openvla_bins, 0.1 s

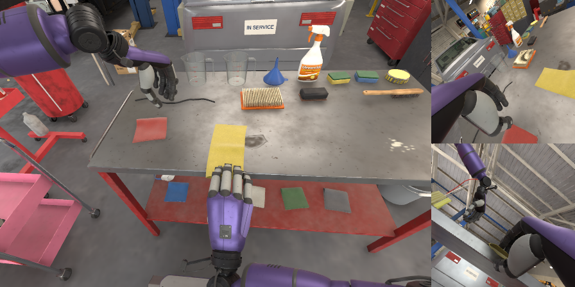R 26 120 737, 10 -56 82, -3 -83 -56, 26, tips 26 54 218, 36 106 220, 7 106 220, -22 110 213, -48 112 191. L -208 -180 816, 6 67 74, -57 63 -52, 34, tips 26 -52 217, 37 -112 219, 7 -112 219, -22 -113 213, -49 -116 191. Camera 1506, -6 -66 -75

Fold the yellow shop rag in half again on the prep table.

128 128 128 128 128 128 13 128 130 128 128 127 128 128 126 128 128 127 128 128 127 128 128 128 128 128 128 128 52 128 128 128 128 128 128 128 128 128 128 128 128 128 128 128
